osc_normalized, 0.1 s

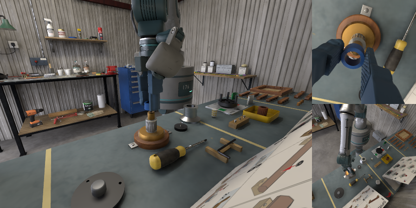R 412 -480 977, 0 0 -100, 100 -8 0, 32. Base. Camera 709 -718 1103, -73 61 -30, 65 76 -1

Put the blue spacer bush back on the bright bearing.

[0.006, 0.007, -0.025, 0.000, 0.000, 0.000, 0.49, 0.000, 0.000, 0.000]
